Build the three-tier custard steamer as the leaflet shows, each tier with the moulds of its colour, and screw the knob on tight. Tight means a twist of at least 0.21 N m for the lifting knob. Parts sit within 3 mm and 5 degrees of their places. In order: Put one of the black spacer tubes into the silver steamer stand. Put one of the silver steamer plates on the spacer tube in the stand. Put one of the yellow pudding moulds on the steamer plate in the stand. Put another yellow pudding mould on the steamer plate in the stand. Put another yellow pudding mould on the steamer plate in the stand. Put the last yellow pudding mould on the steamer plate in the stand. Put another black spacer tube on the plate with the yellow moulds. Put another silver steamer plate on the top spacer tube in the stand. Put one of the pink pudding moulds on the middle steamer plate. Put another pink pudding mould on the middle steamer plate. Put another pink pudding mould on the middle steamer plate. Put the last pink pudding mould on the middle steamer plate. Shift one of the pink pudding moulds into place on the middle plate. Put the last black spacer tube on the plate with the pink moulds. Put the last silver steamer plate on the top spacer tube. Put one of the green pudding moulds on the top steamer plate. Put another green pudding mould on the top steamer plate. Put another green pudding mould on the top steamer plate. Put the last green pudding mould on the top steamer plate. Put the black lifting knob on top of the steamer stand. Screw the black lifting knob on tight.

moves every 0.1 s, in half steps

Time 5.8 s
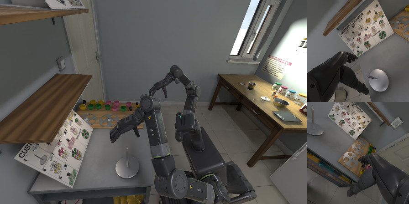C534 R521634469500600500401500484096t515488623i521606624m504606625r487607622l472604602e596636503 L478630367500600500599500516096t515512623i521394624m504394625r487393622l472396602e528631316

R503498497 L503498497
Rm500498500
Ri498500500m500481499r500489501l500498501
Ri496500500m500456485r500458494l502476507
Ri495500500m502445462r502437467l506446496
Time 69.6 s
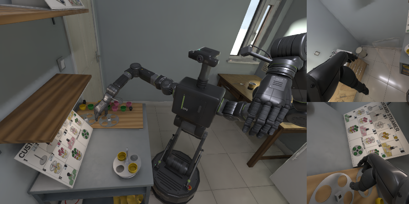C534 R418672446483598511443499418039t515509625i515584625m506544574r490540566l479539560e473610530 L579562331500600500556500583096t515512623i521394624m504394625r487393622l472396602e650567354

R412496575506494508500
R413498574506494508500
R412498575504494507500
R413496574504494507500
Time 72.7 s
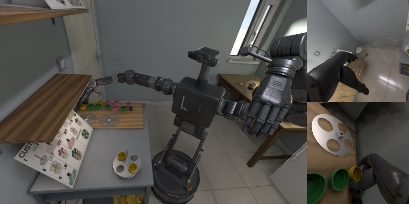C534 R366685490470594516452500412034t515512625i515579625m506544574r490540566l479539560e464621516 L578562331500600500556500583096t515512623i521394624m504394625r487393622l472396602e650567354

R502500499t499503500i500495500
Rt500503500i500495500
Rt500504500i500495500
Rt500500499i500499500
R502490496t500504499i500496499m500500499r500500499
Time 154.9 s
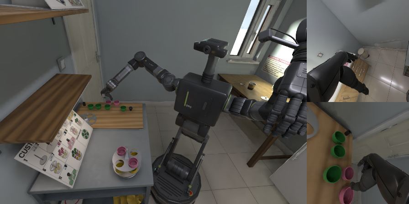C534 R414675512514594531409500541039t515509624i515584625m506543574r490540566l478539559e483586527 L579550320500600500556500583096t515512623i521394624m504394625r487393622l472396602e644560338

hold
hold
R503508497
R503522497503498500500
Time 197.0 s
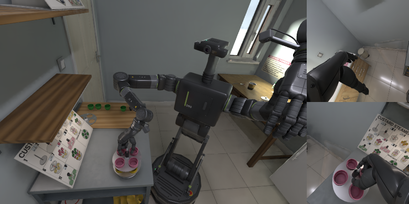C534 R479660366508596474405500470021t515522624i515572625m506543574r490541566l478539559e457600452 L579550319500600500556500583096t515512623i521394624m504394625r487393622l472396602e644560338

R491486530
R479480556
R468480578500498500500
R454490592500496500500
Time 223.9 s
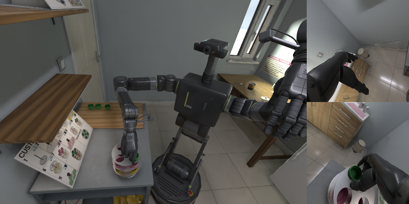C534 R488654358501600500512500401040t515509624i515584626m506544574r490540565l479539559e457608455 L579550319500600500556500583096t515512623i521394624m504394625r487393622l472396602e644560338

Rr500500501
R503490503
R503476503
R496454508
R487432519500504503500
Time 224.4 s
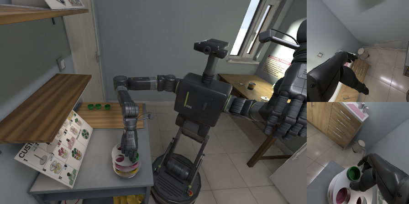C534 R488650358501600500512500401040t515509624i515584626m506544574r490540566l479539560e456606455 L579550319500600500556500583096t515512623i521394624m504394625r487393622l472396602e644560338

R469436541500506503500
R450462568500510503500e494478575
R436496586501510502500
R430510591501512502500
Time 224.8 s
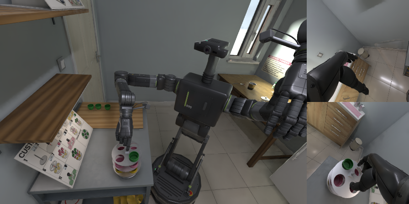C534 R479642369499600500506500400040t515509624i515584625m506544574r490540566l479539560e455602469 L579550319500600500556500583096t515512623i521394624m504394625r487393622l472396602e644560338

R429520593503512503500
R430520591503512503500
R433520592501512504500
R432518590501514504500
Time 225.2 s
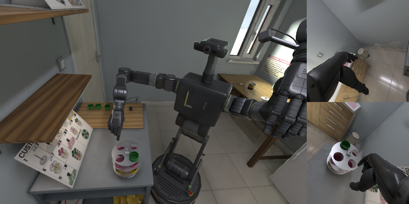C534 R466646386497600501499501400040t515509624i515584625m506544574r490540566l479539560e458604489 L579550319500600500556500583096t515512623i521394624m504394625r487393622l472396602e644560338

R433518589501514504500
R432518587503514503500
R432520590503516503500
R429520590501516504500
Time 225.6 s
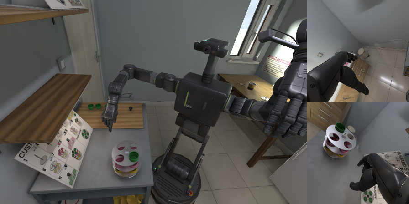C534 R450651406494600502488502401040t515509624i515584625m506544574r490540566l479539560e465604506 L579550319500600500556500583096t515512623i521394624m504394625r487393622l472396602e644560338

R432520590501516504500
R432518587501516504500
R432518587501516504500e535498552
R432518587501516504500e534502544
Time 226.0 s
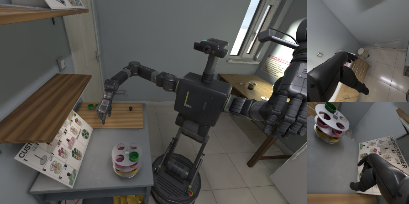C534 R436655424492600503476501403040t515509624i515584625m506544574r490540566l479539560e473602518 L579550319500600500556500583096t515512623i521394624m504394625r487393622l472396602e644560338

R434520586501514504500
R432520587503516503500
R432520587503516503500
R432518587502516506500
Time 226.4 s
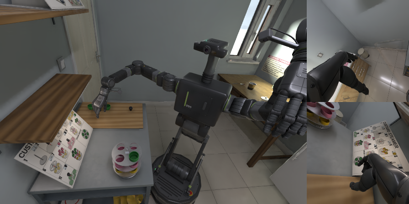C534 R422659442490599505466501406040t515509624i515584625m506544574r490540566l479539560e478602525 L579550319500600500556500583096t515512623i521394624m504394625r487393622l472396602e644560338

R432518590502514506500
R430518589501514504500
R430520589501514504500e505508506
R432520587501514504500e503512503
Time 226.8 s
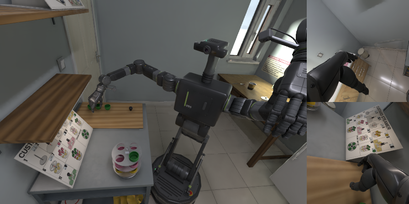C534 R407663460488599507457501410040t515509624i515584625m506544574r490540566l479539560e481602527 L579550319500600500556500583096t515512623i521394624m504394625r487393622l472396602e644560338

R432518587501514504500
R432518587503512503500
R432518584503512503500
R431518586501510504500
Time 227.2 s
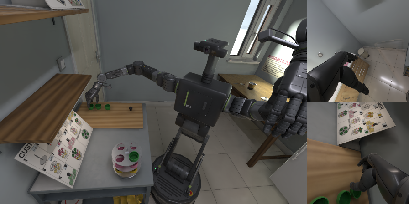C534 R393668478487599508449501414040t515509624i515584625m506544574r490540566l479539560e479603526 L579550320500600500556500583096t515512623i521394624m504394625r487393622l472396602e644560338

R435520582501510504500
R446524570503508503500
R461524547
R481520524501502502500
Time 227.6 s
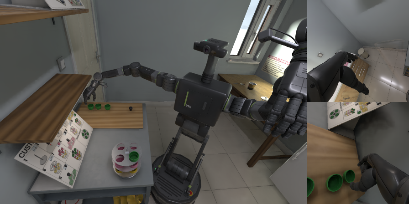C534 R383672492486599509445500417040t515509624i515584625m506544574r490540566l479539560e474605519 L579550320500600499556500583096t515512623i521394624m504394625r487393622l472396602e644560338

R495512507
hold
hold
R503498497
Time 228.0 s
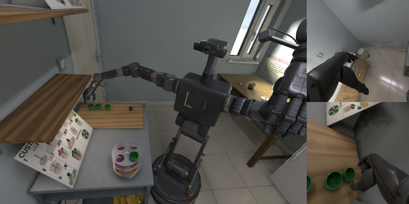C534 R381675494485598510444500417040t515509624i515584625m506544574r490540566l479539560e473605518 L579550319500600500556500583096t515512623i521394624m504394625r487393622l472396602e644560338

hold
R502500496
R501508494
R502520493
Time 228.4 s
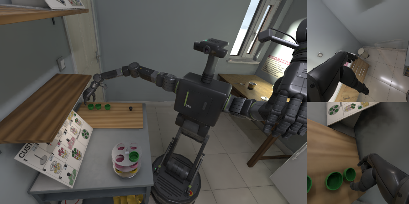C534 R381676493485598510444500417040t515509624i515584625m506544574r490540566l479539560e472605518 L579550319500600500556500583096t515512623i521394624m504394625r487393622l472396602e644560338

R503536495
R502542496t500502500i500498500
R502536499t500504500i500495500
R502522499t500504500
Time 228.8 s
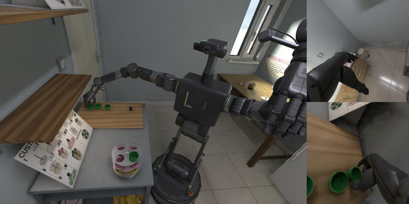C534 R381683493485598510444500417037t515510624i515582626m506544574r490540566l479539560e470606515 L579550319500600500556500583096t515512623i521394624m504394625r487393622l472396602e644560338

Rt500504500i500495500
R502498499500502500500t500504500i500495500
R502496499i500495500
Rt500504500i500495500
